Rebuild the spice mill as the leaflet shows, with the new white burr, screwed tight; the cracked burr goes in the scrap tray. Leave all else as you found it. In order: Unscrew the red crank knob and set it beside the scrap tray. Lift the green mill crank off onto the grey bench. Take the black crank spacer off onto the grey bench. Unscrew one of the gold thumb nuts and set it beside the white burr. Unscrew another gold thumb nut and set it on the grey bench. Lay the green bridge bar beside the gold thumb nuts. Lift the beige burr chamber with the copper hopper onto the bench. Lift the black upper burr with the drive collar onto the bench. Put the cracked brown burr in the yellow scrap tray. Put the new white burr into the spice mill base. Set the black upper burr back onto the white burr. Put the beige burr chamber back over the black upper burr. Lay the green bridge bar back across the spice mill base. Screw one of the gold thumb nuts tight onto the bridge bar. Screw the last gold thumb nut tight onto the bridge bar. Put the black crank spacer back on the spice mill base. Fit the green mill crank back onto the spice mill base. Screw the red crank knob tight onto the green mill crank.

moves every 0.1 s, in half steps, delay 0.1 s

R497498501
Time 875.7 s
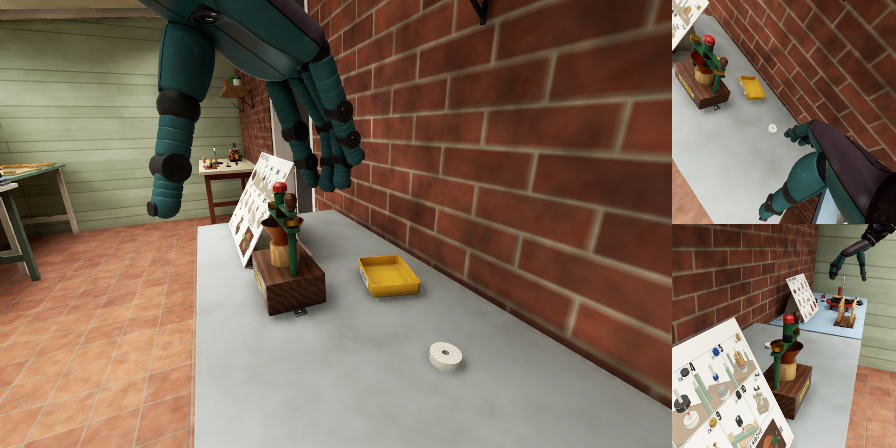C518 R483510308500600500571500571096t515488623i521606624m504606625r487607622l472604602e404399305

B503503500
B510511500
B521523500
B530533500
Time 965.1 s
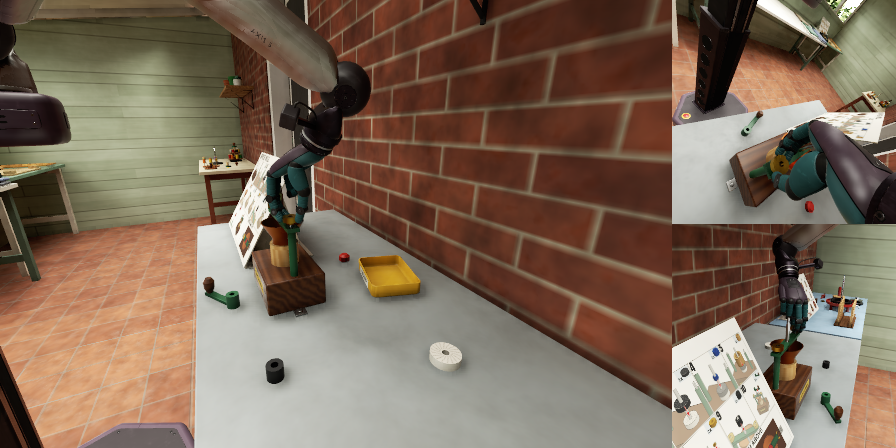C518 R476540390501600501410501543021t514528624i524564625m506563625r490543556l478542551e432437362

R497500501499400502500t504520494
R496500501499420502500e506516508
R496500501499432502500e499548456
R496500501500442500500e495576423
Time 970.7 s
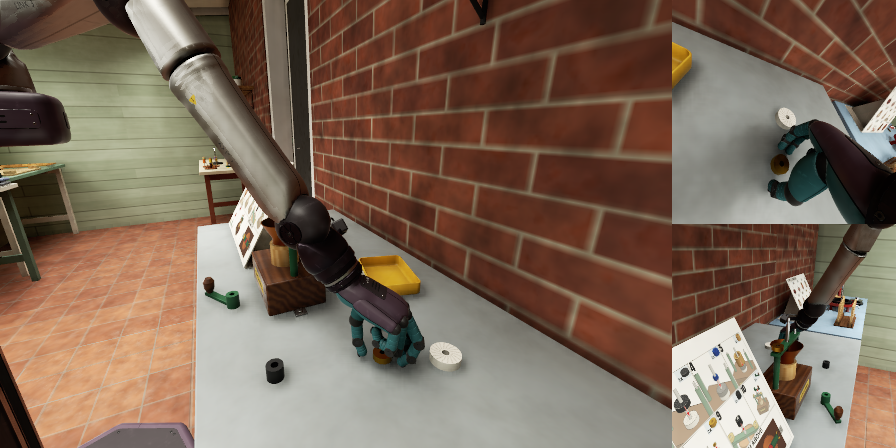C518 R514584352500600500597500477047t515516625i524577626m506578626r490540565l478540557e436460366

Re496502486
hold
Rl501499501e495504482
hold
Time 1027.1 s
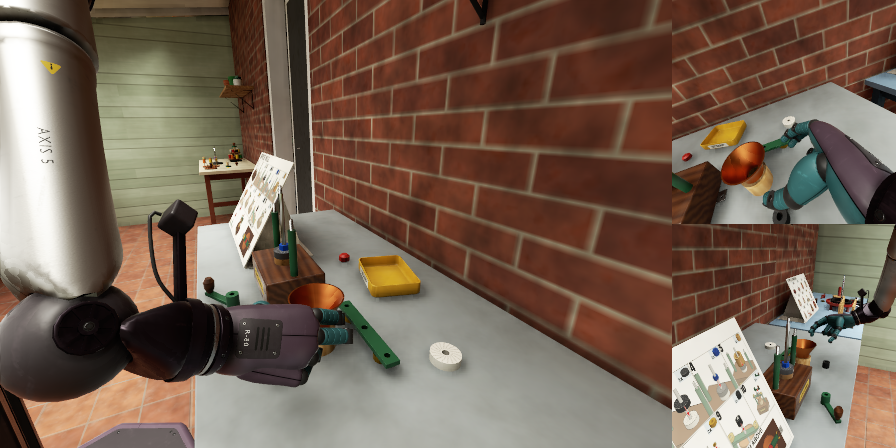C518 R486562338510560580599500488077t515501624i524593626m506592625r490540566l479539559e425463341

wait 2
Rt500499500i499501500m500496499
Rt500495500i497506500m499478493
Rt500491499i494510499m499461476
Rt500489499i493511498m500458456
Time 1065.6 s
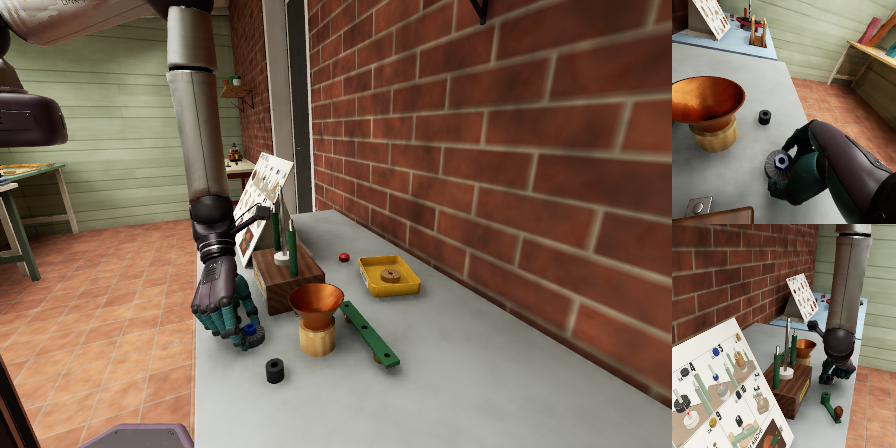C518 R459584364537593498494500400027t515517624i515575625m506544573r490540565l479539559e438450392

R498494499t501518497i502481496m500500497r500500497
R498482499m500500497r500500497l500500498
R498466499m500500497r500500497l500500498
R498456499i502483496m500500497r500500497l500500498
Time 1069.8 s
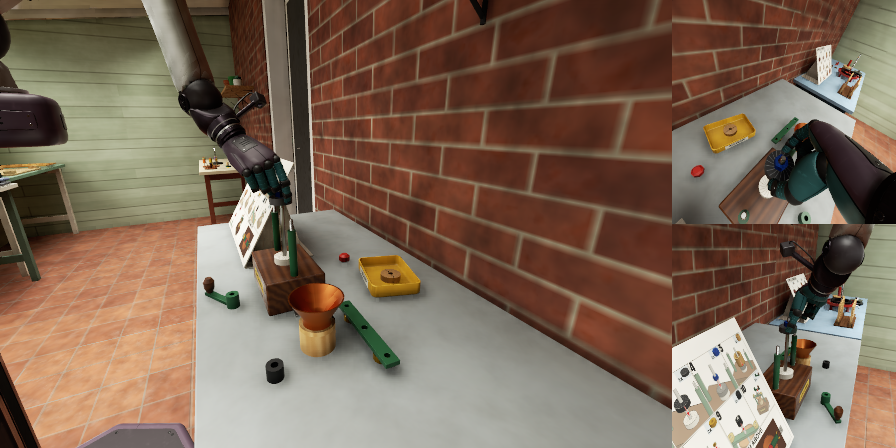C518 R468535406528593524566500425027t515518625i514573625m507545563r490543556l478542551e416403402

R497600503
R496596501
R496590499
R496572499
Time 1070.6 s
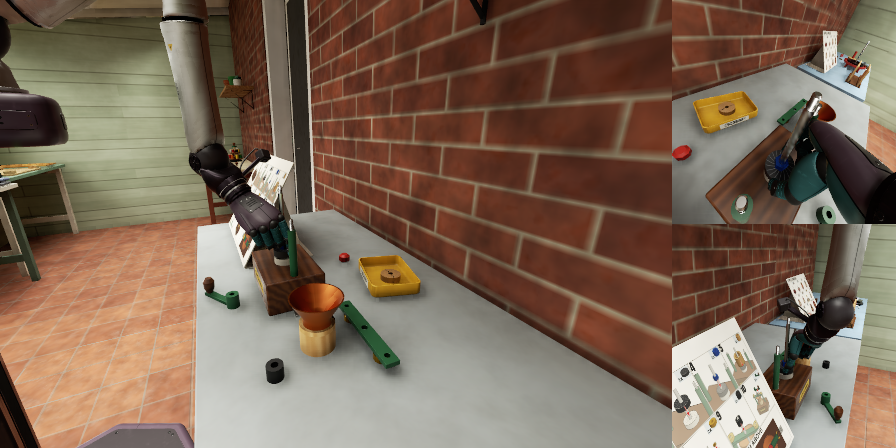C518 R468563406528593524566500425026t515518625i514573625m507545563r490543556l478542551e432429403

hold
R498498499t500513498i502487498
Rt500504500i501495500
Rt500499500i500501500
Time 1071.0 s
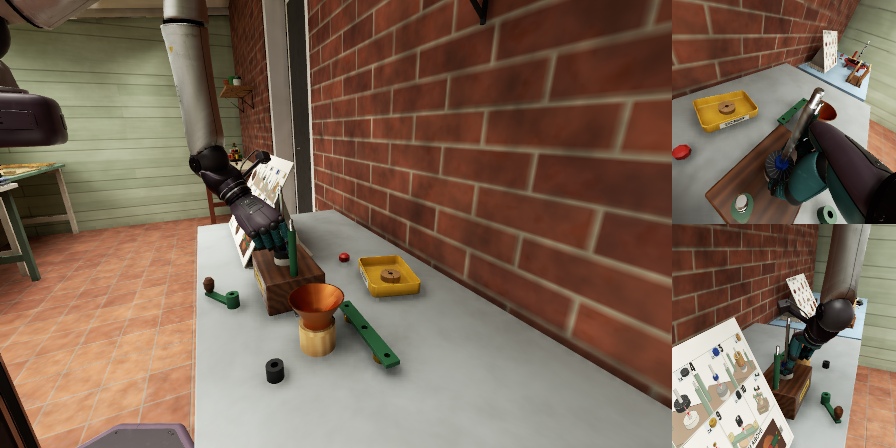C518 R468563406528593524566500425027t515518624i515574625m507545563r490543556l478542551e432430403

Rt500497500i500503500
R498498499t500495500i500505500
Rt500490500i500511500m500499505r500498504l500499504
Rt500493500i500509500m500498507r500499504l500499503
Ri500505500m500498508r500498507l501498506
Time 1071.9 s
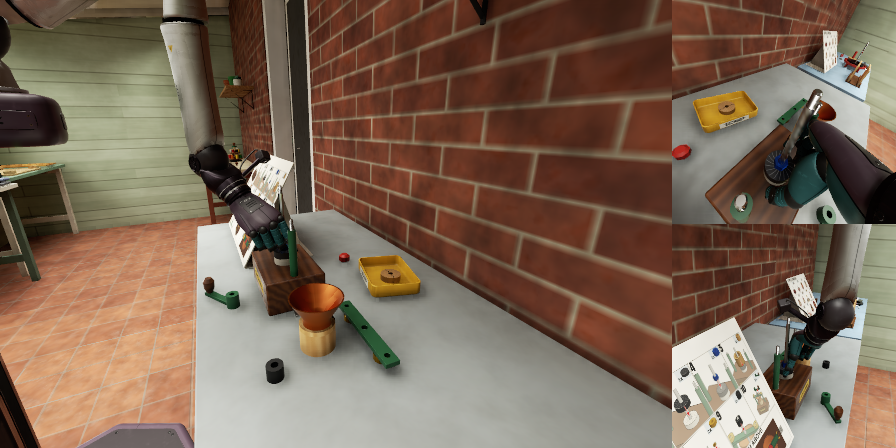C518 R468562406528593524566500425042t515508624i514585625m507543573r490541563l478540556e432428403

R459418464m500500501
R454424460r500500502l501500502e464424461
R457436464e466436462
R468458473e477458474
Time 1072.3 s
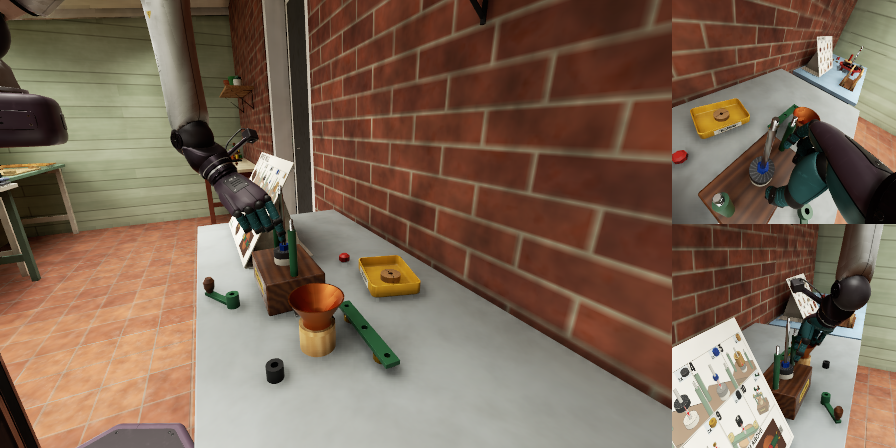C518 R462550401528593524566500425042t515508624i514585626m507543574r490541565l478539558e426416399

hold
hold
hold
hold
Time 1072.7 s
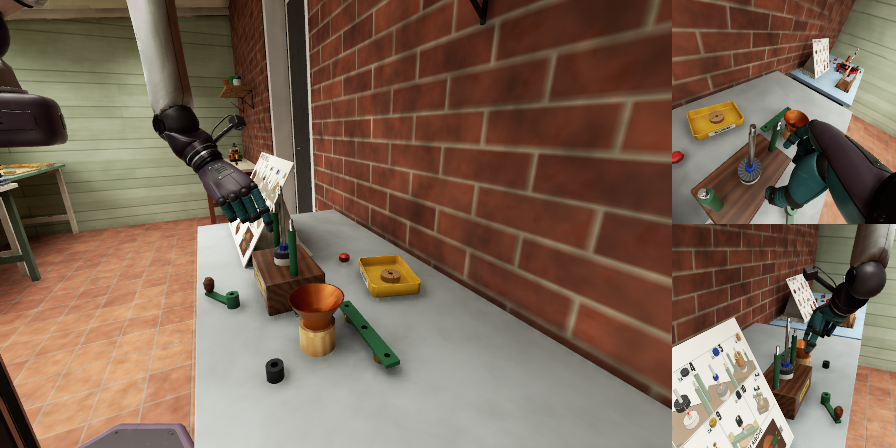C518 R459545398528593524566500425042t515508624i514585626m507543574r490541566l479539559e423411396

Ri501501500
Rt500496501i502506501m499501510
Rt500489501i505513501m498510531
Rt500484499i506516499m499538547
R498498499t500485498i507514498m500553540
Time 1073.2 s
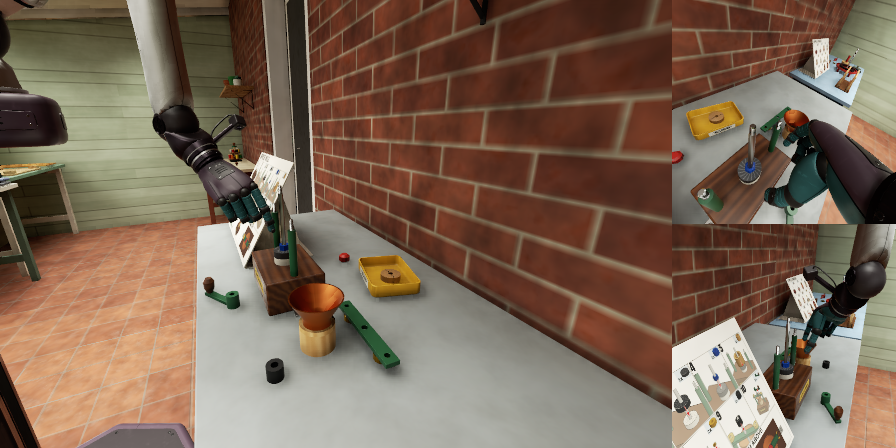C518 R459545398528593524566500425050t515503625i517592627m506544586r490541566l479539559e423411396

Rt500490498m502546521
Rm502529503
Rm501515499
hold
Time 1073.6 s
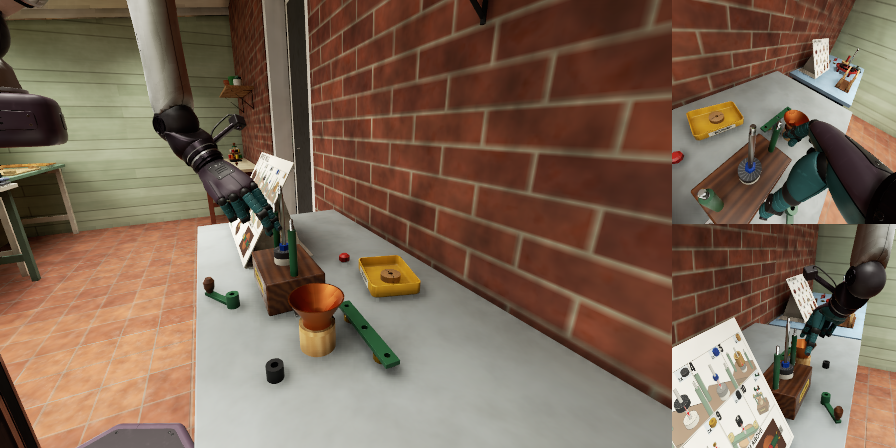C518 R459545398528593524566500425096t515488623i523604625m506598626r490541566l479539559e423411396

hold
hold
hold
R503512470507510492500t500502501i500499500m500498500
R507526437516520482500t500505501i500496500m500495500
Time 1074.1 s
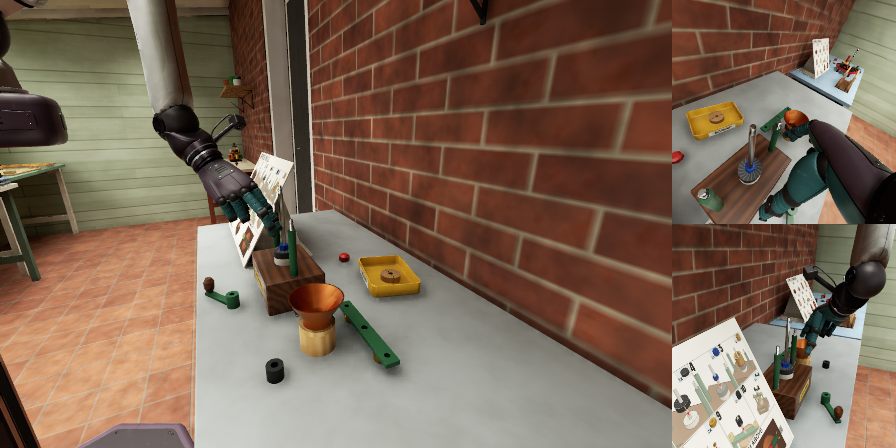C518 R459545398528593524566500425096t515488623i523604625m507606625r490541566l479539559e423411396

R510542402522530471500m500495500
R512548387525536466500m500498500r500499499
R515552379525540462500t500508503i501500500m500496501r500500498l500500499
R515554379524540457500t500504500i501497498m500495500r500499500l500499500
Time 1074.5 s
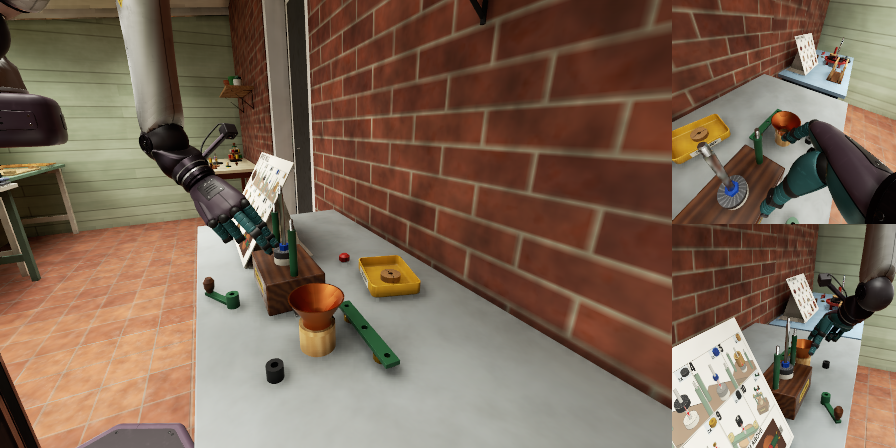C518 R461550385543586528554500416092t515492624i523596627m507602625r490541566l479539559e429421383

R515556379520540456500t500503500
R514558383518540457500i500497498m500496500r500500501l500500501
R521566406513534464500t500502499m500495500
R527578435508524473500m500499500
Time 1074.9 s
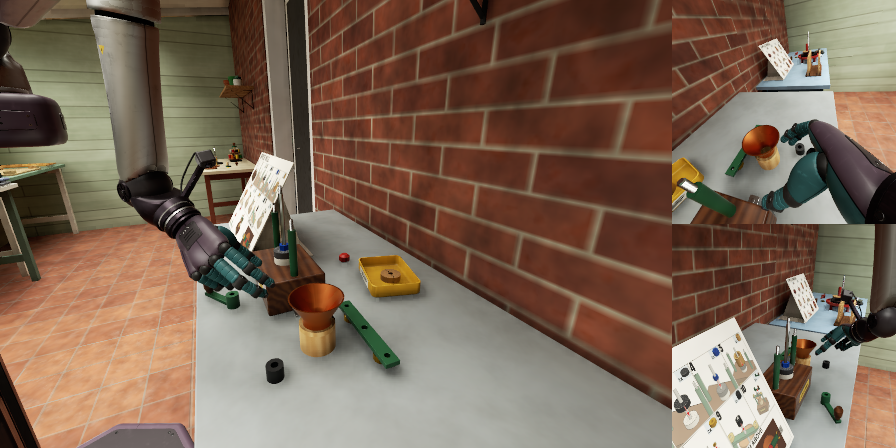C518 R465559365568569525534500406083t515497625i524592625m506597625r490540566l479539560e433441365

R531578468503514484500t500506501i500497500m500498500r500500499l500500499
R528570490t500501500i500499500r500500499l501500500
R517546499t500507501i500497501m500496500l500500499
R508522502t500498500i500501500m500500499r500500501l501500500
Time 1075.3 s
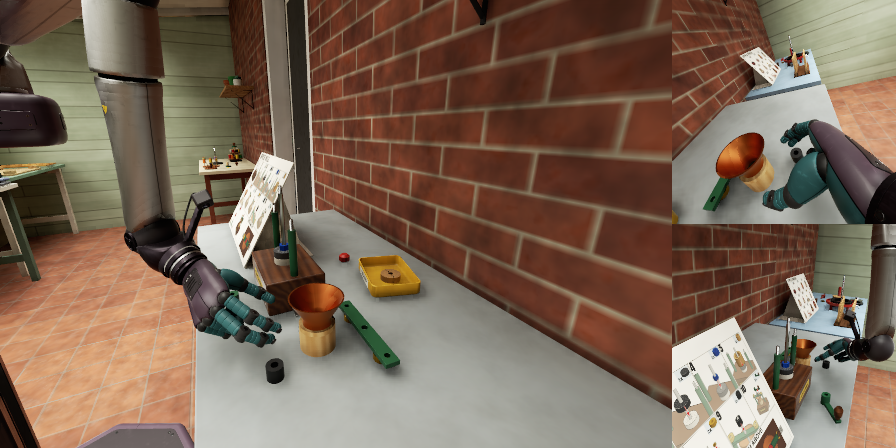C518 R471571357579559519523500403076t515501625i524590625m506594625r490540566l479539559e434458360

Rt500499500i500502500m500499500
hold
hold
hold
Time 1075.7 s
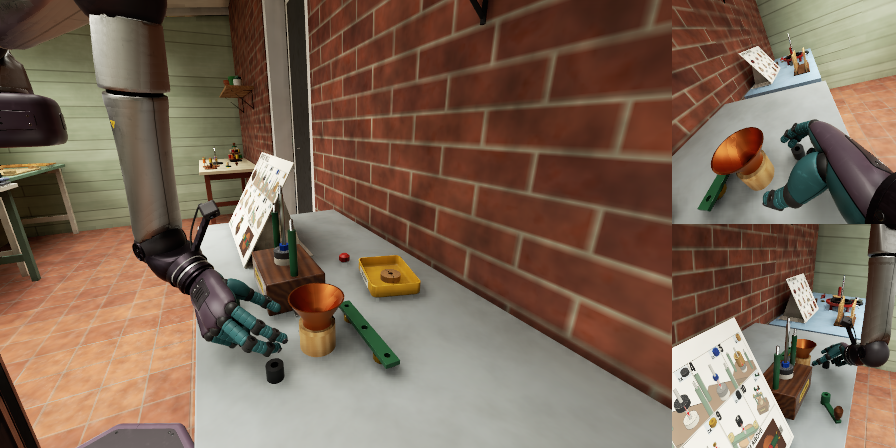C518 R472574357579559519523500403077t515501625i524592626m506592625r490540566l479539559e434461361

hold
hold
R497498501
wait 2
R517508505
R538516512
R556522515
R560522517
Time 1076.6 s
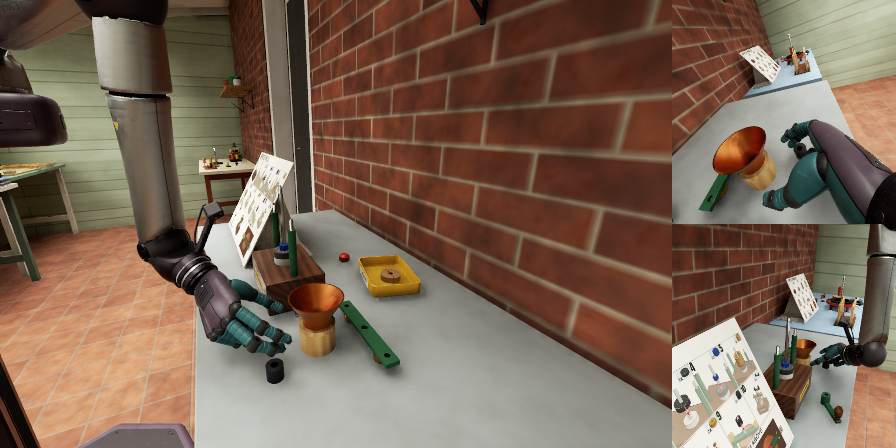C518 R475575357579559519523500403077t515501625i524592626m506592625r490540566l479539559e434462362

R558518514
R555512513t500504500i500495500m500494500
R537506509t500510500i500489500m500488500
R519504506t500510500i500489500m500488500
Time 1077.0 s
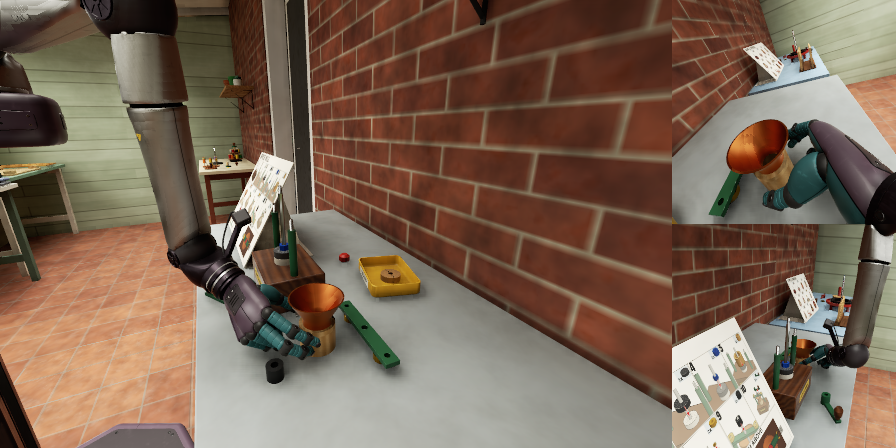C518 R485578360579559519523500403075t515502625i524592626m506591625r490540566l479539559e435464365

Rt500510500i500489500m500488500
Rt500509500i500488500m500499500
Rt500499500i500500499m500499500
Rt500507499i499498499m500496498r500500498l500500499
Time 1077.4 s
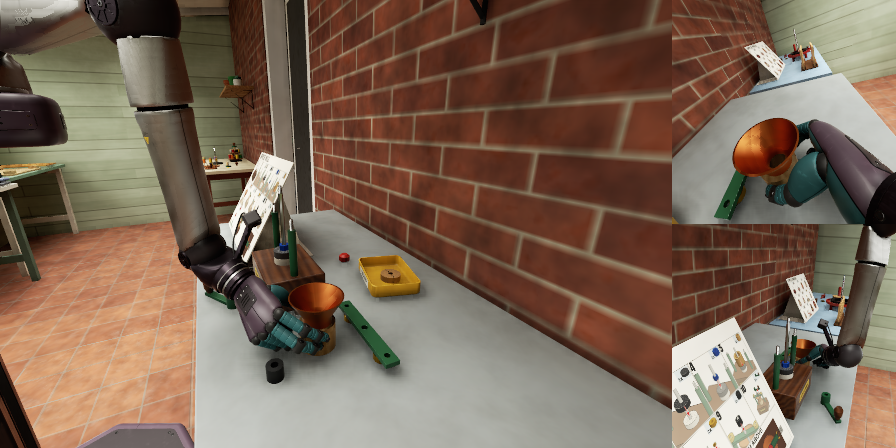C518 R488579361579559519523500403055t515510625i524579626m506580626r490540566l479539559e435465366

Rt501516498i499494499m500491498r500500497l500500497
Rt501522497i499490499m500490497
R496492499r500500497
R496480499t501523497i499488499m499487498r500500497l501500498
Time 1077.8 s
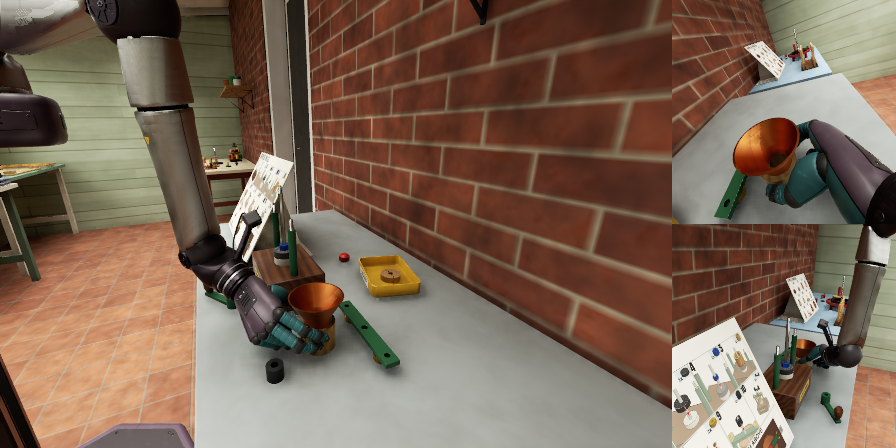C518 R488579361578559519523500403053t515511624i524580625m507579625r490540564l479539557e435465366

R498466499l501501498
R497454501r500500497l501501498
R497458501m500488497r500500497l500500498
hold
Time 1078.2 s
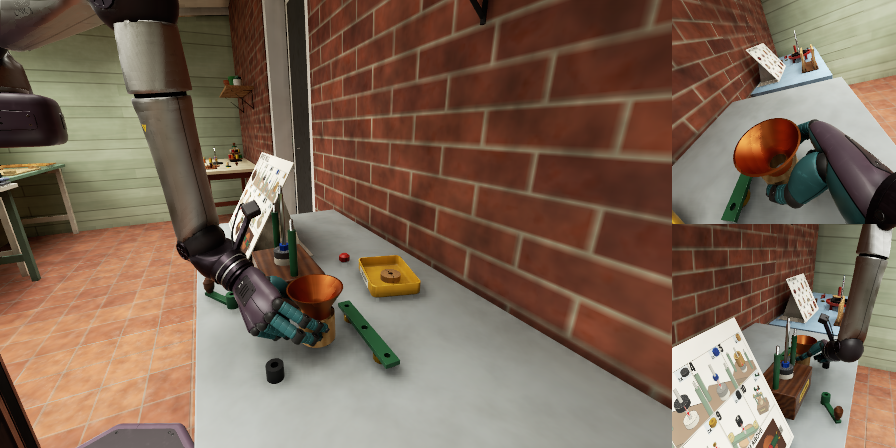C518 R488574361579559519523500403053t515511625i524579626m506578626r490540560l480540554e435461365

R498486499r500501497l500500498
hold
hold
Rr499501499l500501499
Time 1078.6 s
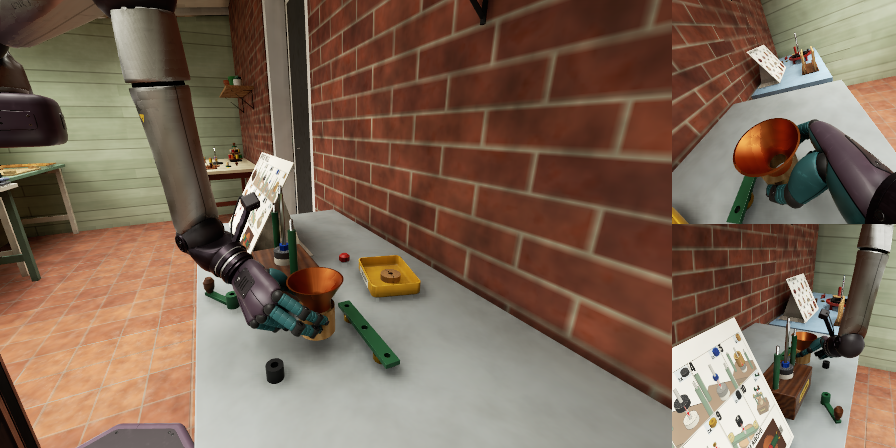C518 R488572361578559519523500403053t515511625i524579626m506578626r491541557l479540552e435458365

R495494503
R492470512500498500500
R486440525500496500500r500501499l500501499
R482406538500494500500e492414506
R477388547500492500500
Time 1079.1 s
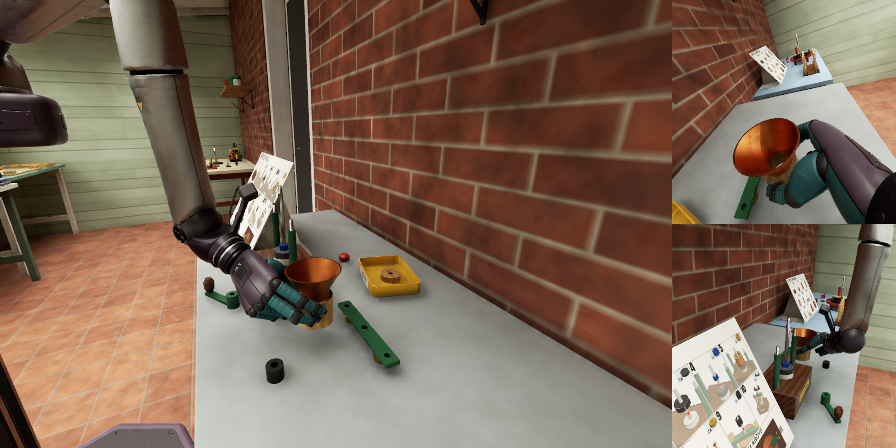C518 R486566363578559520524500403053t515511625i524579626m506578626r490542556l478541551e435454366

R475378553500492500500
R473376554500490500500
R471376554500492500500
R471378554500490500500
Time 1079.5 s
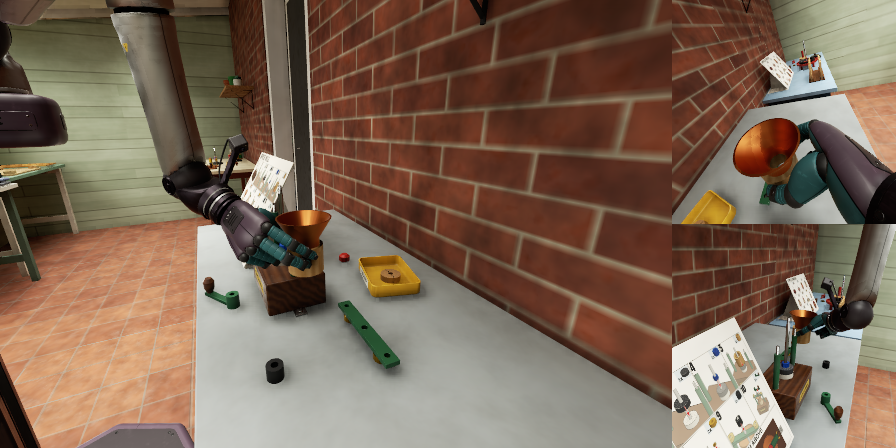C518 R483547372577560523529500404053t515511625i524579626m506578626r490542556l478542551e432436368

R471380558500492500500
R469386566501490498500
R464398581501490498500
R458414594500490500500e457426545
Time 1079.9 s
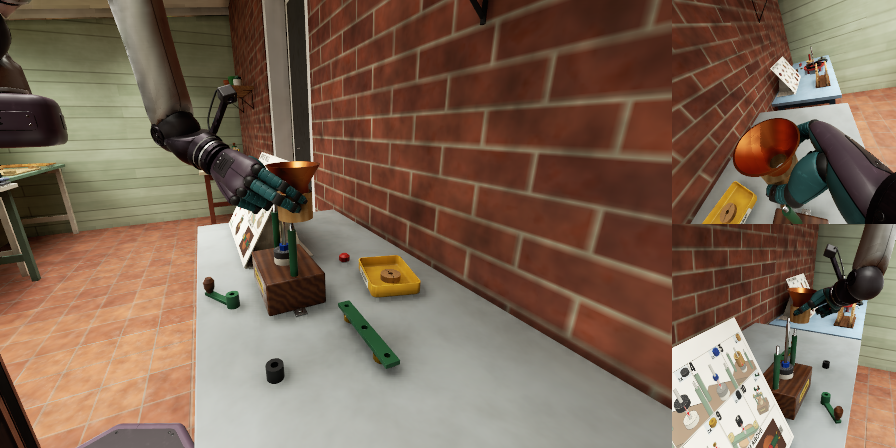C518 R478527382576560527533500406053t515511625i524579626m506578626r490542556l478542551e425416373

R454434607500492500500e471446554
R451454610498492499500e482468557
R458482594
R466504567500494500500
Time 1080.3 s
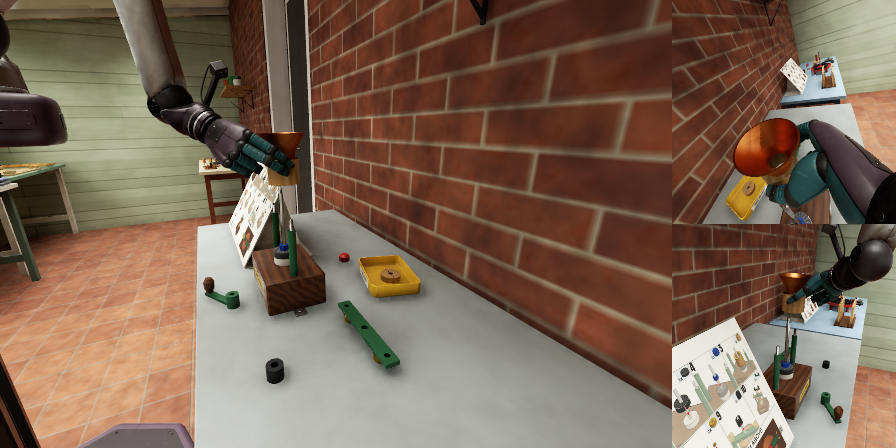C518 R471516400574560530538500407053t515511625i524579626m506578626r490542556l478542551e419405382

R480512536
R489508515
hold
hold
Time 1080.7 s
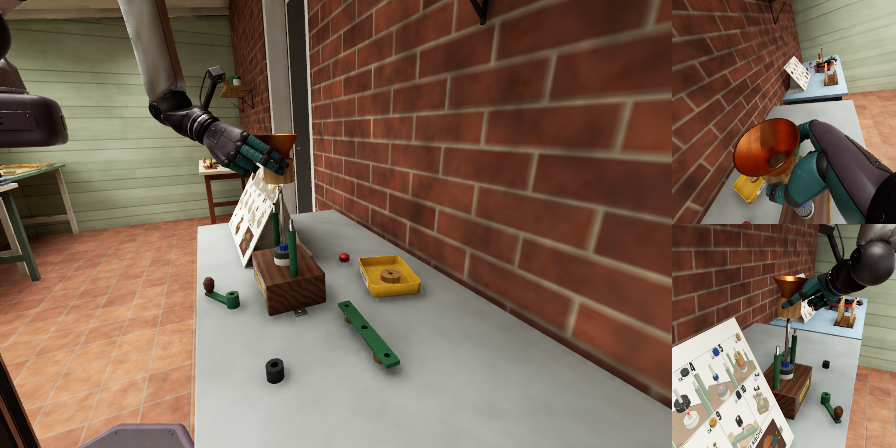C518 R467518406574560532540500408053t515511625i524579626m506578626r490542556l478542551e420407387

hold
R499508497
R499516496
R499528496498500499500
R497536497
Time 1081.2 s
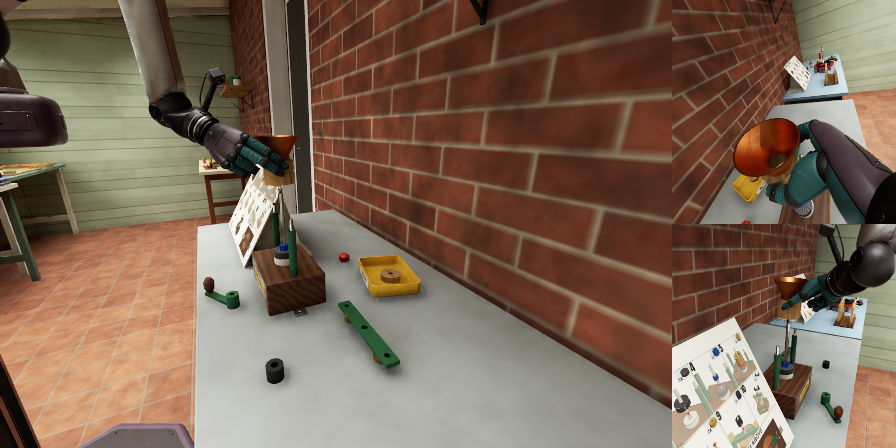C518 R467519406574560532540500408053t515511625i524579626m506578626r490542556l478542551e421408387

R497544497
R497552497
R496566499
R496580499
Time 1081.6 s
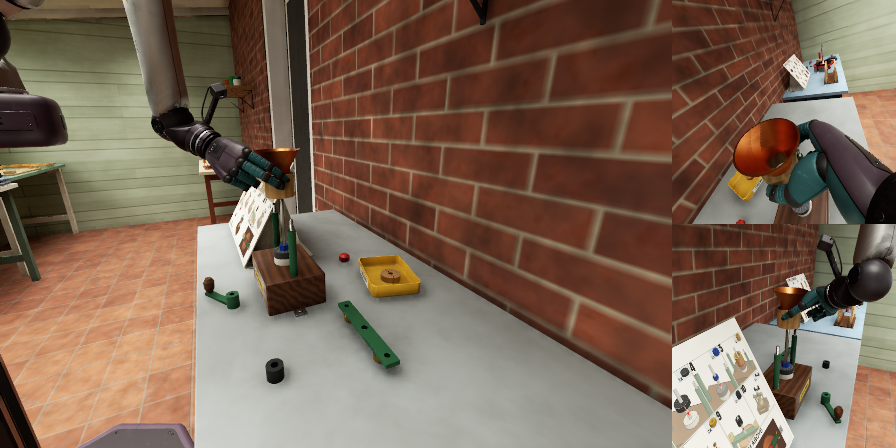C518 R468526406574560531540499408053t515511625i524579626m506578626r490542556l478542551e426416388

R496590499
R496592499
R496594499e534600511
R496592499e529596509
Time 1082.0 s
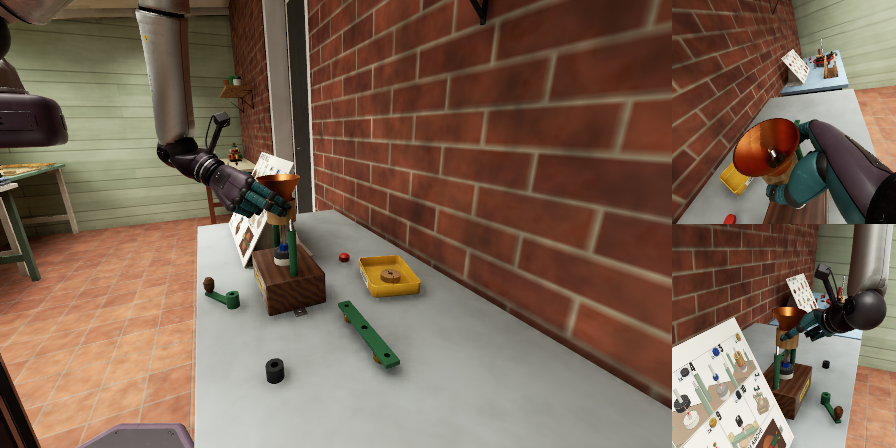C518 R467540406574560531540499408053t515511625i524579626m506578626r490542556l478542551e433430391

R496588499t503523496r500501500e522590509
R496580499e516580509
R498564499
R498546499
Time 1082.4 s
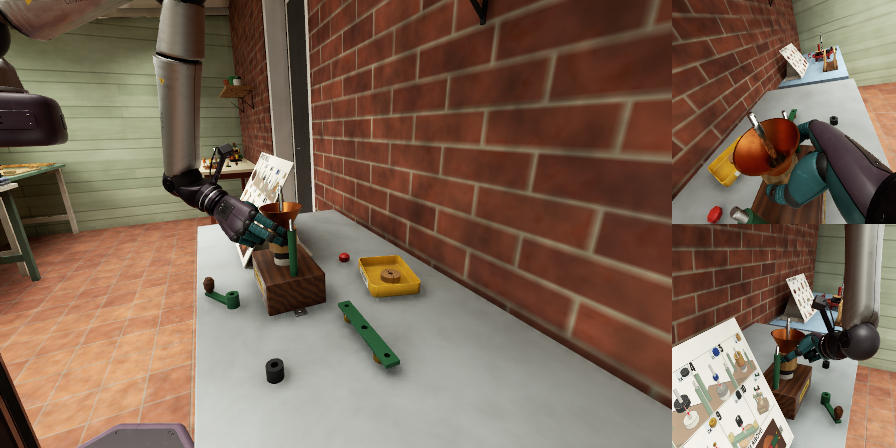C518 R467556406574560531540499408053t516511624i524579626m506578626r490543556l478542551e437446393

R499526497
hold
hold
hold
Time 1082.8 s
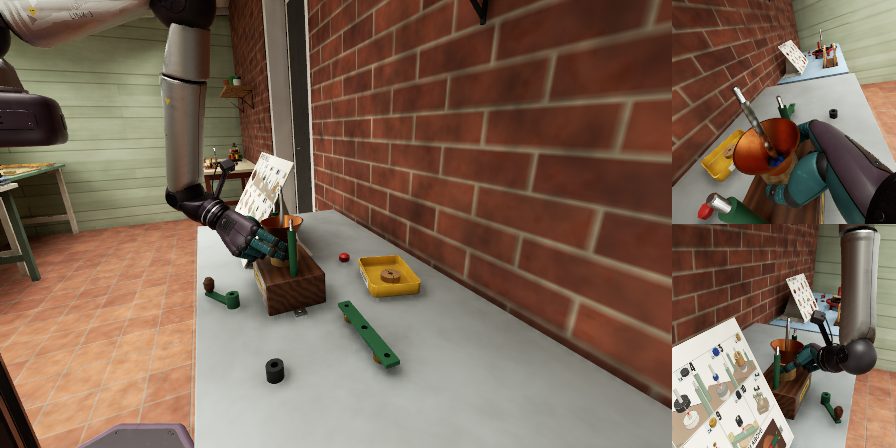C518 R467562406574560531540499408053t516511624i524579626m506578625r490543556l478542551e438452393

Rt501523497
hold
hold
R499500497
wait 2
R499498497t500512499i500494499m500494499
Rt500501500i500501500m500500501
R498496499t500498500i500502500m500502500
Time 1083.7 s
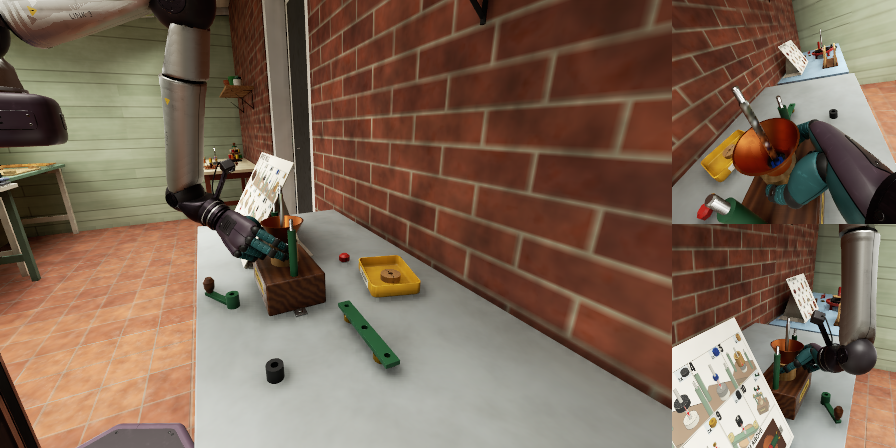C518 R467562406574560531540499408054t516510624i524579625m507578625r490543556l478542551e438452393

Rt500496500i500504500m500504500
Rt500491500i500511500m500512499r500499502l500499501
Rt500490500i500512500m500514500r500499504l501497503
Rt499495500m500510500l501498505
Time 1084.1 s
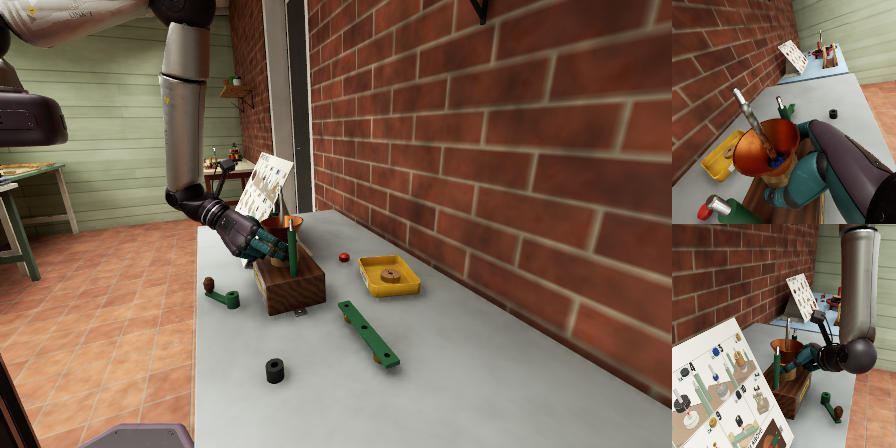C518 R467561406574560531540499408068t516503624i524587626m507586626r490542557l478541551e438452393

Ri500503500m500503500r500499506
R489496495l500500502
R471488487t500501500r500499505l500500503
R450474478t500501500l500500503
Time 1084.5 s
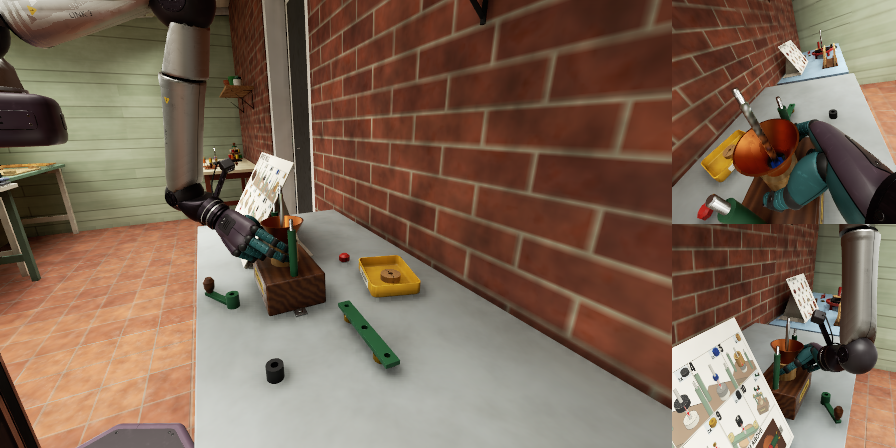C518 R467561405574560531540499408077t515500624i524593626m507592626r490541563l479539556e438452393

R439454475
R442438465499494502500t500505500i500496500m500495500l500500502
R451428455498486508500t500505500
R472448435491468516500t500512500i500489500m500488500
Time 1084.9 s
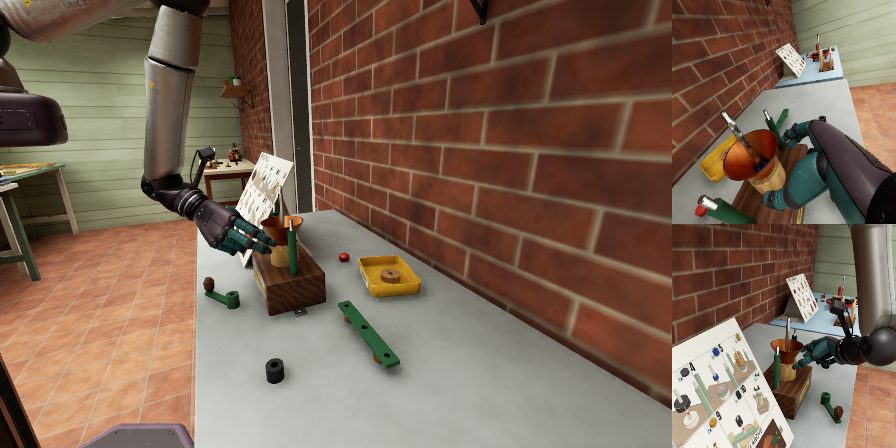C518 R459555402573560532540499409075t515502624i524592626m507591626r490540566l479539559e438447391

R499486416483448526500t500512500i500489500m500489500
R533520408475430532500t500511500i500489500m500494500
R570534415468422536500t500503500i500495500m500495500
R600534429462418534500t500502500i500497500
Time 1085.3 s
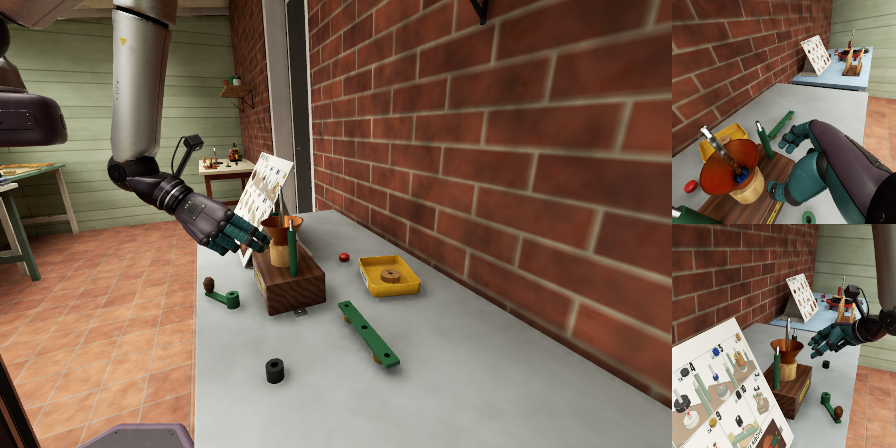C518 R458552389551573545566499425048t515516624i524578626m507579626r490540566l478539559e435434384

R618532438458418529500i500498499m500497499
R625532443455418524500t500510499i499494499m500494499r500500498l500500498
R624534444452418519500t500503500i500498500m500498500r499500500l501500500
R624534446450418514500t500499500i500501500m500501500r500500501
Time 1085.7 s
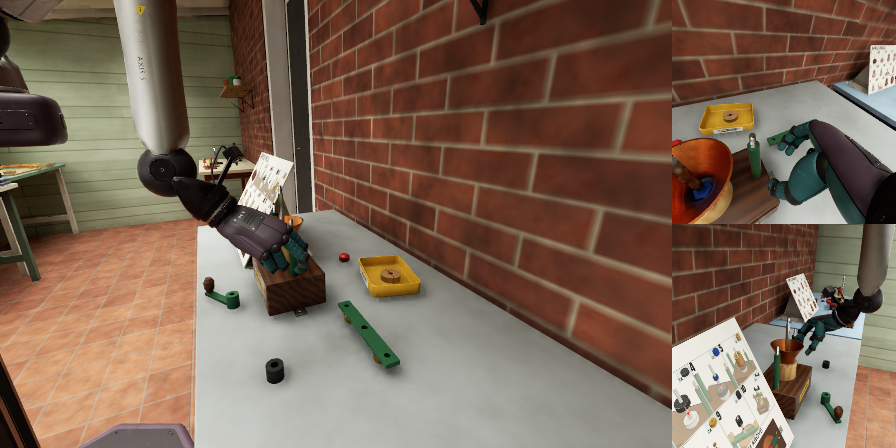C518 R477559379517589542593499464039t515520624i523574625m506574625r490540565l478539559e432429380

R623534448448418507500t500496500l500500501
R622534450448418498500i500502500m500502500
R621538454450420493500t500499500
R600546462457432491500
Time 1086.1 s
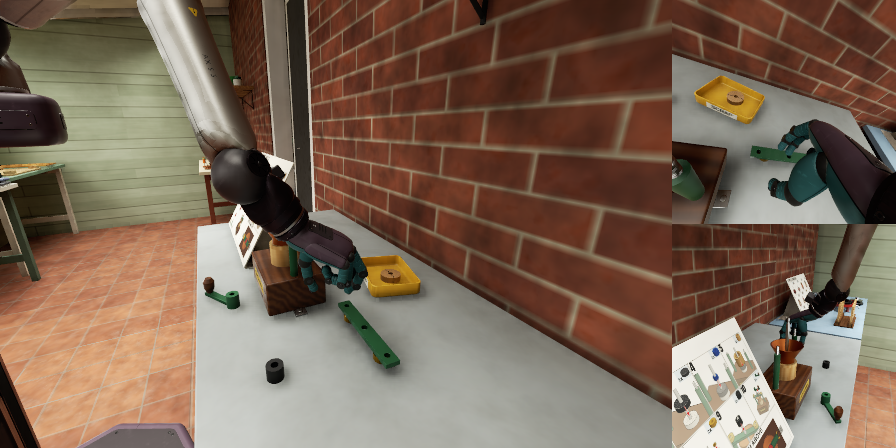C518 R497566369498598518599500511044t515518624i524576625m507576625r490540566l478539559e434437375

R568556477469452492500
R533552489483472495500
R512534495
hold
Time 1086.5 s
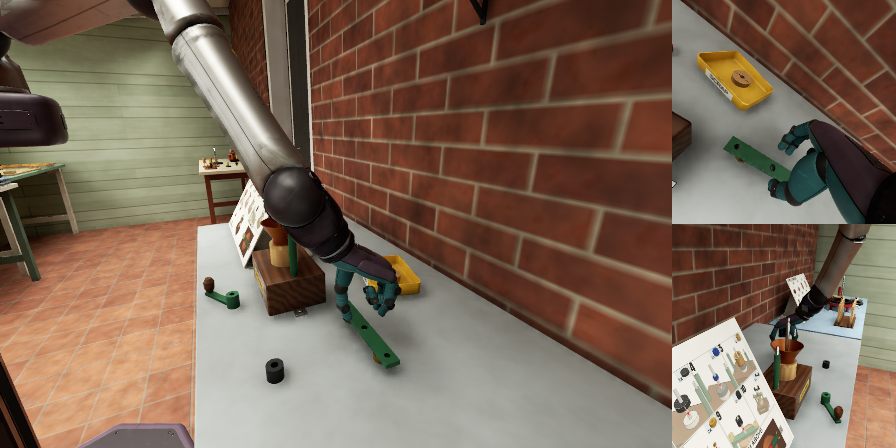C518 R508575364499600500593501538044t515517624i524576625m507576625r490540566l478539559e437452377

hold
R497498501
hold
hold
hold
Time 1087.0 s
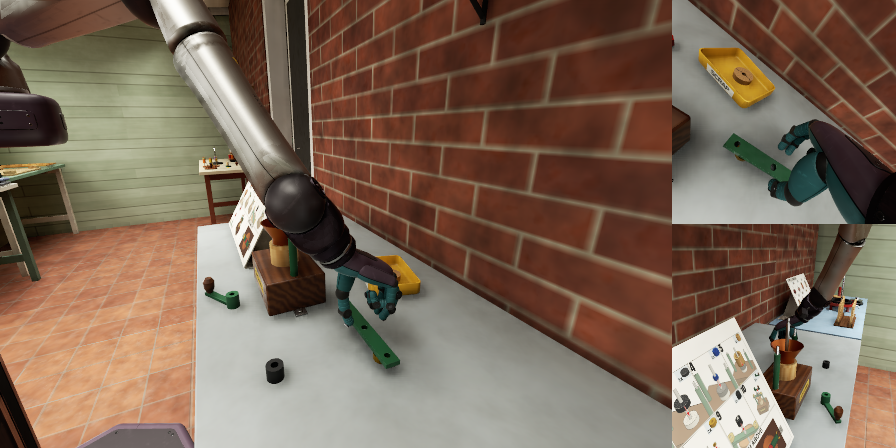C518 R509576364500600500592500539044t515517624i524576625m507576625r490540566l478539559e437455376

hold
R497496501
hold
hold
R496498501
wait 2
R496510499
R496522499
R496530499
